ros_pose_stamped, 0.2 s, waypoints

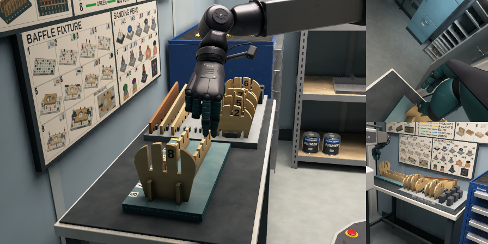R 695 436 206, 8 1 -100, 1 100 1, 22, tips 15 29 122, 24 66 123, 7 66 123, -9 31 78, -18 32 70. Base. Camera 625 1204 518, 16 -92 -36, -99 -15 -4
pose: {position: {x: 0.6953, y: 0.4365, z: 0.2063}, orientation: {x: 0.006, y: 0.999, z: 0.005, w: 0.042}}
gripper: {position: 0.0221}
thumb: {thumb_x: 0.0152, thumb_y: 0.0289, thumb_z: 0.1220}
index: {index_x: 0.0237, index_y: 0.0660, index_z: 0.1228}
middle: {middle_x: 0.0067, middle_y: 0.0660, middle_z: 0.1225}
ring: {ring_x: -0.0085, ring_y: 0.0313, ring_z: 0.0782}
little: {little_x: -0.0184, little_y: 0.0324, little_z: 0.0702}
base: {forward: 0.0000, left: 0.0000, turn_left: 0.000}

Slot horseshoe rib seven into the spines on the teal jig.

pose: {position: {x: 0.6930, y: 0.4339, z: 0.2078}, orientation: {x: 0.006, y: 0.999, z: 0.005, w: 0.042}}
gripper: {position: 0.0218}
thumb: {thumb_x: 0.0144, thumb_y: 0.0294, thumb_z: 0.1223}
index: {index_x: 0.0236, index_y: 0.0669, index_z: 0.1235}
ring: {ring_x: -0.0086, ring_y: 0.0311, ring_z: 0.0779}
little: {little_x: -0.0176, little_y: 0.0320, little_z: 0.0698}
base: {forward: -0.0004, left: 0.0000, turn_left: 0.000}
